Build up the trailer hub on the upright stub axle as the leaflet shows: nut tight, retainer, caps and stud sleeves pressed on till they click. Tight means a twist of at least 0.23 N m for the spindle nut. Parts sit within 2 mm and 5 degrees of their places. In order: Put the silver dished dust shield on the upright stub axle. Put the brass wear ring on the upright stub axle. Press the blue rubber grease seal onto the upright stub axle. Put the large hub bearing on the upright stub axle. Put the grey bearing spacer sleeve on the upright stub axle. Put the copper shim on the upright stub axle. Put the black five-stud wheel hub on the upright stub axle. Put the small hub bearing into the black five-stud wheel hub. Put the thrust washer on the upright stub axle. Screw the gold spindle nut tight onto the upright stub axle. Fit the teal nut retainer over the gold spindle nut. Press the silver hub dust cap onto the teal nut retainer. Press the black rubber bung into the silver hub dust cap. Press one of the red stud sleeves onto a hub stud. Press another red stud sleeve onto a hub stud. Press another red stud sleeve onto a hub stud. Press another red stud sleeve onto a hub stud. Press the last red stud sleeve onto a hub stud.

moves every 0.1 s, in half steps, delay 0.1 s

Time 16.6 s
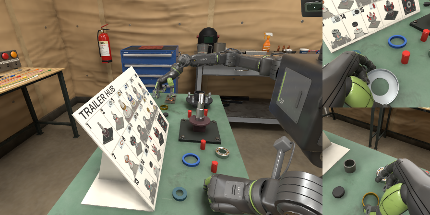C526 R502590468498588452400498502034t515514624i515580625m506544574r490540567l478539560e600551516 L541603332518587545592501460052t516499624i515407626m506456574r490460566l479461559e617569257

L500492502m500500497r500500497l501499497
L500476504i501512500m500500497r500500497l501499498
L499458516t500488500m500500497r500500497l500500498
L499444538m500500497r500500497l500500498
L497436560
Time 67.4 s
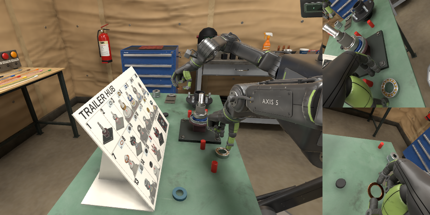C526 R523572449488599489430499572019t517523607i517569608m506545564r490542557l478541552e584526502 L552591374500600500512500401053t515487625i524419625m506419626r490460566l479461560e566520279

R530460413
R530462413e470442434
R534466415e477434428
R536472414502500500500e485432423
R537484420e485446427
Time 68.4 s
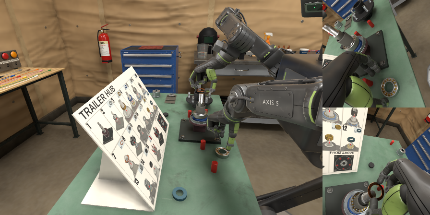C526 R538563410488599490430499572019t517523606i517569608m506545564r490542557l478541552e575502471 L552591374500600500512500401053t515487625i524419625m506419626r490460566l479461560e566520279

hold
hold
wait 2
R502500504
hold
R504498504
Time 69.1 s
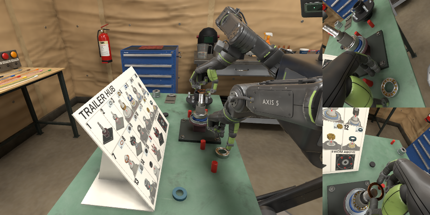C526 R538563410489599490430499571019t517523606i517569608m506545564r490542557l478541552e575502471 L552591374500600500512500401053t515487625i524419625m506419626r490460566l479461560e566520279

hold
R502498502
hold
R502502502496500502500
R502506500491500507500
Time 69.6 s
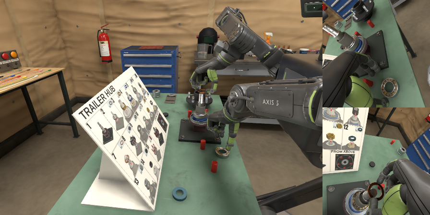C526 R538563410488599489430500571019t517523606i517569608m506545564r490542557l478541552e575502472 L552591374500600500512500401053t515487625i524419625m506419626r490460566l479461560e566520279

R500512500489500509500
R500516500
R500520500
R500522500
R500524500
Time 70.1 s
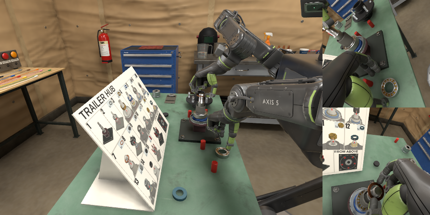C526 R537568409484597484430500571019t517523606i517569608m506545564r490542557l478541552e573505473 L552591374500600500512500401053t515487625i524419625m506419626r490460566l479461560e566520279

R502524500
R502520502
R502514502
R502512500
R502510498
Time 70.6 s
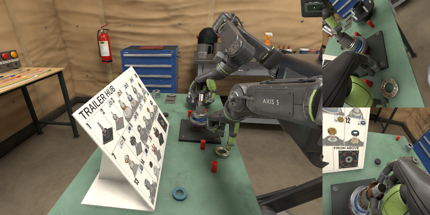C526 R537572410484597484430500571019t517523606i517569608m506546562r490542557l478541552e572507473 L552591374500600500512500401053t515487625i524419625m506419626r490460566l479461560e566520279

R500510496
R500508496
R500506498
R500506498
R500506498
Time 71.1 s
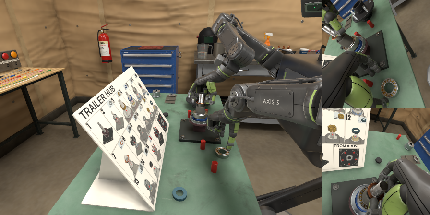C526 R538574409484597484430500571019t517523606i517569608m506545563r490542557l478541552e571508473 L552591374500600500512500401053t515487625i524419625m506419626r490460566l479461560e566520279

R500510498
R500512498
R500508500
R500506500
hold
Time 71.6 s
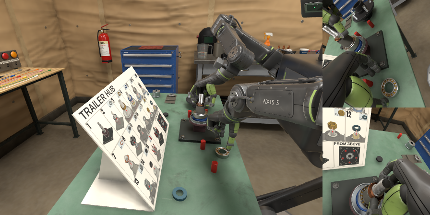C526 R538577409484597484430500571019t517523606i517569608m506545563r490542557l478541552e570509472 L552591374500600500512500401053t515487625i524419625m506419626r490460566l479461560e566520279

hold
hold
Rt500501500i500497499
R500496500t499500500i500499500
Rt500498500i500502500
R500492500t500495500i500505500
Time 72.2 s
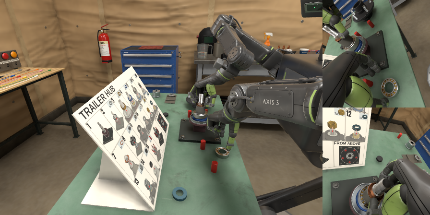C526 R538577409484597484430500571019t517523607i517569608m506545564r490542557l478541552e570509472 L552591374500600500512500401053t515487625i524419625m506419626r490460566l479461560e566520279

R504478502t499495500
R509460507t500497500i500504500m500500499
R524452522
R539452537i499502500m500499502r500500502l500500502
R548454546i499501500m500499506r501498503l500500503e548476546
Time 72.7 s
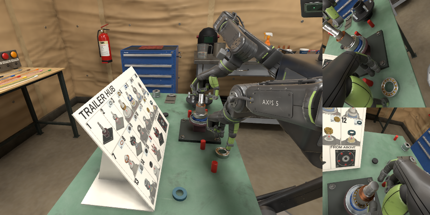C526 R542567414484597484430500571027t517518607i517575608m506545564r490542558l478541553e576505478 L552591374500600500512500401053t515487625i524419625m506419626r490460566l479461560e566520279

R550458548r500499506l500500503
R544466540m500500506l501498503
R533474531m500500505r500500504l501498503
R518486518l501499503
R507494505m500500502r500500502
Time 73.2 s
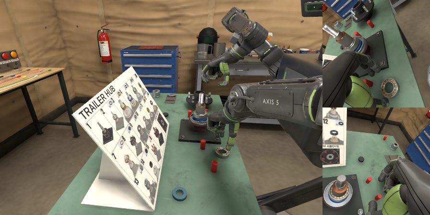C526 R552560423484597484430500571026t517518607i516575608m506544573r490540565l479539558e587502488 L552591374500600500512500401053t515487625i524419625m506419626r490460566l479461560e566520279

hold
Rm500500501l500500501
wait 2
Rt500500501i500501502m500500501
Rt501496508i500507510m499501511
Rt502486515i502518516m498514534
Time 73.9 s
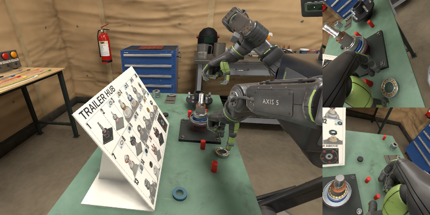C526 R552559423484597484430500571027t517518607i516576610m506544575r490540566l479539559e587502488 L552591374500600500512500401053t515487625i524419625m506419626r490460566l479461560e566520279

Rt498476515i505525513m499537546
Rt498475508i507520505m501557536
Rt500485501m502542517
Rt499494499i503504499m501525502
Rt499497499i501502500m500511499
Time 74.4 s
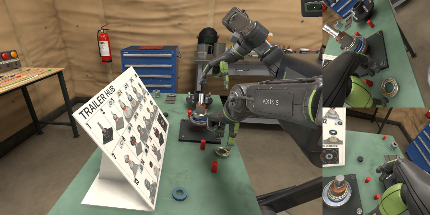C526 R552559423484597484430500571096t517490623i523604624m506598626r490540566l479539559e587502488 L552591374500600500512500401053t515487625i524419625m506419626r490460566l479461560e566520279

Rm500507499
hold
R501500510500496500500t500515501i500486501m500489500
R501504530504482500500t500518501i500485501m500488500
R502508550506472499500t500515501i500487500m500488500
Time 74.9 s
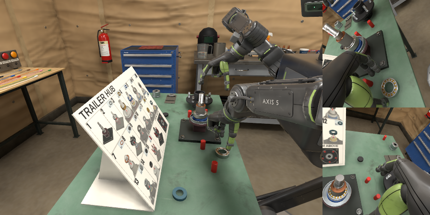C526 R552560424485598484428500569087t515496624i523597626m506599625r490540566l479539559e589504492 L552591374500600500512500401053t515487625i524419625m506419626r490460566l479461560e566520279

R504510562506466497500m500490500
R502510564508464497500t500503500i500495500m500495500
R502510562508464499500m500495500
R501510560508464499500t500506500m500499500l500500499e574562564
R501510560508464497500t500501500m500498500l501500500e577562553
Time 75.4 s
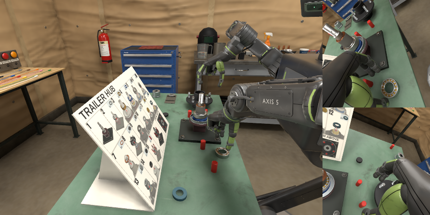C526 R552563441491599487409497542065t515507624i523587625m506588625r490540566l479539559e605521512 L552591374500600500512500401053t515487625i524419625m506419626r490460566l479461560e566520279

R499510560508464497500e574562544
R497512560508464499500l500500501
R497514560508464499500
R495516559508464499500
R491518557508464499500
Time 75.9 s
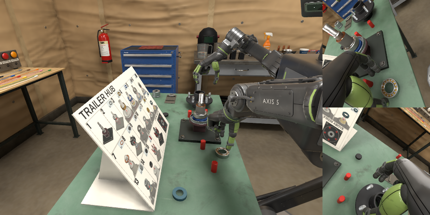C526 R551567459497600493400498509063t515508624i523586625m506586625r490540566l478539560e625537521 L552591374500600500512500401053t515487625i524419625m506419626r490460566l479461560e566520279

R489524553510464499500
R488530545508468499500
R491534533506478499500
R496530518502490500500
R499516506
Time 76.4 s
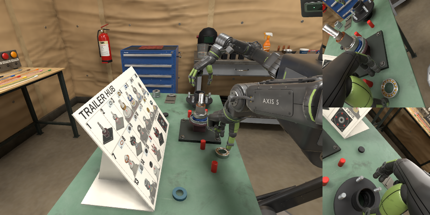C526 R549575472500600499402499482063t515508624i523586625m506586625r490540566l478539560e633545522 L552591374500600500512500401053t515487625i524419625m506419626r490460566l479461560e566520279

hold
R502498498502500500500
hold
hold
hold
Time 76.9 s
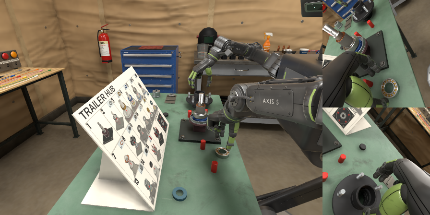C526 R549576472500600500402500482063t515508624i523586625m506586625r490540566l478539560e633545522 L552591374500600500512500401053t515487625i524419625m506419626r490460566l479461560e566520279

hold
R498498496
hold
R500498498
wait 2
R500516502
R499538506
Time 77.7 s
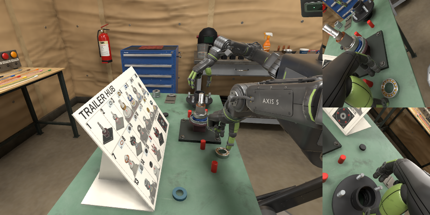C526 R548576472499600500402499482063t515508624i523586625m506586625r490540566l478539560e633545522 L552591374500600500512500401053t515487625i524419625m506419626r490460566l479461560e566520279

R499552506
R498554504500502500500
R500546500
R502532498
R502516498
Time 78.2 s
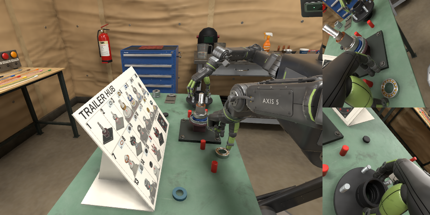C526 R548590473500600500402500483063t515508624i523586625m506586625r490540566l478539560e635548522 L552591374500600500512500401053t515487625i524419625m506419626r490460566l479461560e566520279

hold
Rt500499500
hold
Rt500505500i500495500m500495500
hold
Rt500505500i500495500m500495500
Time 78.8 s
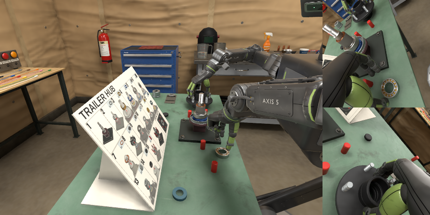C526 R548591473500600500402500482057t515511624i523582625m506583625r490540566l478539560e635548522 L552591374500600500512500401053t515487625i524419625m506419626r490460566l479461560e566520279

Rt500499500i500495500m500495500
Ri500495500m500495500
Rt500501500i501500500m501500500
Rt501517499i500494500m500495499r500500499l501500499
Rt502532494i499487498m500488497r500500497l501500497
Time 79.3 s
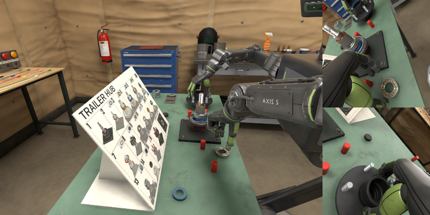C526 R548591473500600500402500483053t515511624i524580625m506579625r490540566l478539560e635548522 L552591374500600500512500401053t515487625i524419625m506419626r490460566l479461560e566520279

R500496500t503542488i498481496m499481494
R498486498t503540489i498481496r500500497l501500497
R498472496t504541488i498478496m499479494r500500497l501500498
R497454484l501500498
R495436470500504502500i498479496r500500497l500500498
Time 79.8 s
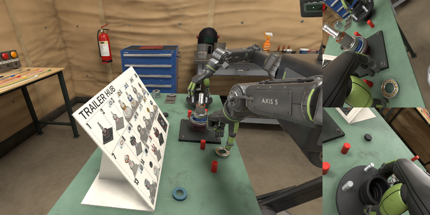C526 R548588472501600500402500483050t515514625i524578626m505579626r490540561l479539555e633547522 L552591374500600499512499401053t515487625i524419625m506419626r490460566l479461560e566520279

R494428452500506502500
R493416442502508500500t503541487r500501497l500500498e439452493
R490418437502510500500e435442490
R490428437500510500500r500501498l500501498e434442482
R490434437500510500500e436442478
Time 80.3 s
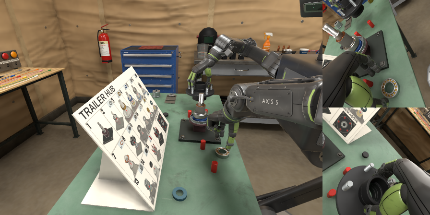C526 R545571457500600500400500490050t515514625i524579626m505579626r490541558l479540553e618535520 L552591374500600500512500401053t515487625i524419625m506419626r490460566l479461560e566520279

R490432439500512500500e437438470
R492432436502510500500r500501499l500501499e438436463
R492434434502510500500e440436457
R490432435500510502500e448436453
R490434437500510502500r499501499e453438448
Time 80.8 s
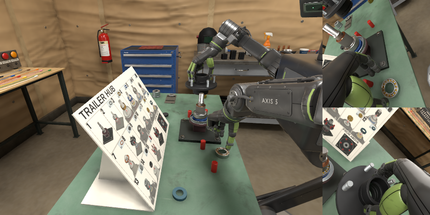C526 R542556440500600500400500500050t515514625i524579626m505579626r490542556l478541551e601518509 L552591374500600500512500401053t515487625i524419625m506419626r490460566l479461560e566520279

R492436434500510500500e457440444
R492440432500510500500e458442437
R492446428500510500500e460446433
R489456427500510502500e462452429
R490470431500510502500e466460433
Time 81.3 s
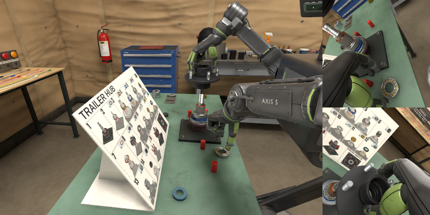C526 R539544421500600500400500510050t515514625i524579626m505579626r490542556l478541551e589504492 L552591374500600500512500401053t515487625i524419625m506419626r490460566l479461560e566520279

R492482438500508500500e471470440
R496492456500506500500e478482456
R497496472e487490471
R499492488e495494486
Re500496496
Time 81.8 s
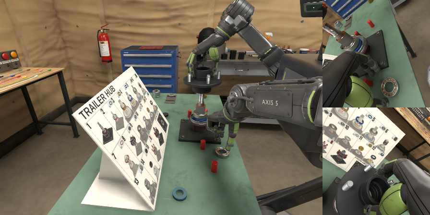C526 R537545409500600500401500514050t515514625i525579626m505579626r490542556l478541551e583499481 L552591374500600500512500401053t515487625i524419625m506419626r490460566l479461560e566520279

hold
hold
R504488502
hold
R504498502500500502500
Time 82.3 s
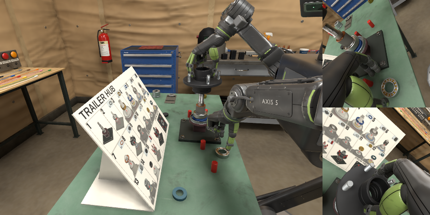C526 R537545409500600500401500514050t515514625i525579626m505579626r490542556l478541551e583499481 L552591374500600500512500401053t515487625i524419625m506419626r490460566l479461560e566519279

R506514501500498504500
R508532501
R506540501
R502546502
R502548502e486516501
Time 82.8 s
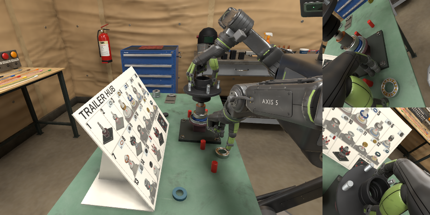C526 R538557409499600500401499513050t515514625i525579626m505579626r490542556l478541551e580503482 L552591374500600500512500401053t515487625i524419625m506419626r490460566l479461560e566519279

R504542502e488514499
R504532502e490512499
R504516502500500502500e494508499
R504500500e498502498
Re502498500
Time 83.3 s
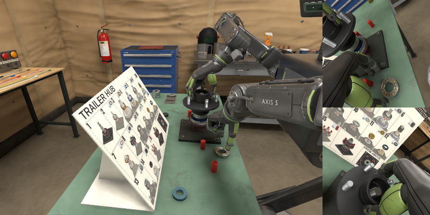C526 R538567409498600500401498513050t515514625i525579626m505579626r490542556l478541551e577506482 L552591374500600500512500401053t515487625i524419625m506419626r490460566l479461560e566520279

hold
R502486502
hold
hold
R504486504
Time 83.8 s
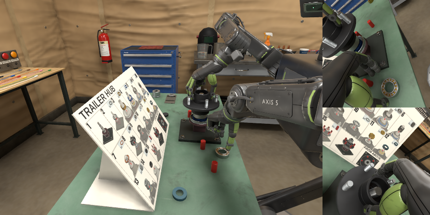C526 R538567409498600500401498513050t515514625i525579626m505579626r490542556l478541551e578506482 L552591374500600500512500401053t515487625i524419625m506419626r490460566l479461560e566520279

hold
hold
hold
R502490500
R502494500
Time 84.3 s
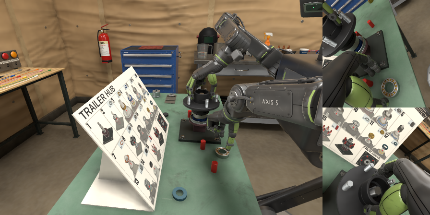C526 R538567410498600500401498513050t515514625i525579626m505579626r490542556l478541551e578507482 L552591374500600500512500401053t515487625i524419625m506419626r490460566l479461560e566520279

R502496500
R502498498
R502498498
R502498500
R502496502
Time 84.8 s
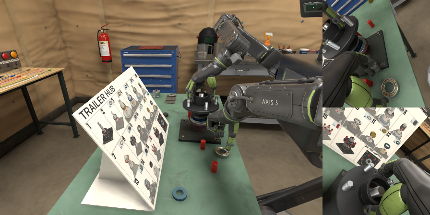C526 R538570409498600500401498513050t515514625i525579626m505579626r490542556l478541551e576508482 L552591374500600500512500401053t515487625i524419625m506419626r490460566l479461560e566520279

R504496502
R504496500
R504498500
R502500502
R502500502
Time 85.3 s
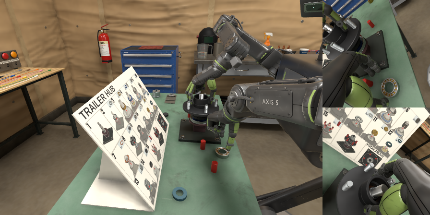C526 R538573409498600500401498513050t515514625i525579626m505579626r490542556l478541551e576509482 L552591374500600500512500401053t515487625i524419625m506419626r490460566l479461560e566520279

R502498502
R502496500e500498496
R502498500e500498496
R502498500e498500498
R502498500e498502498
